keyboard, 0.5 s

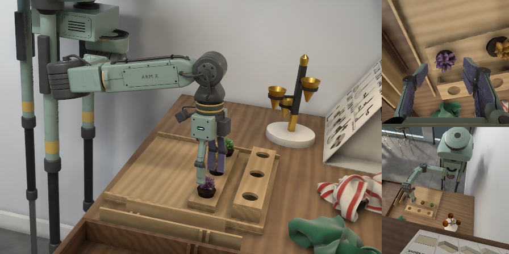R 90 527 996, 9 99 -5, 49 0 87, 68. Base. Camera 619, 3 39 92, 100 -9 0

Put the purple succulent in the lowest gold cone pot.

> a1 f16 w1
